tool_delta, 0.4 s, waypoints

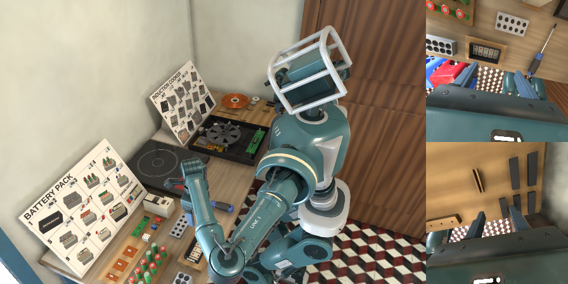R 326 1025 1519, 0 100 0, 40 0 92, 53. L -91 886 698, 0 100 1, 40 -1 92, 80. Base. Camera 1856, -3 64 77, 100 4 0

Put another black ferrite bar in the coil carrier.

R500500515499500500500
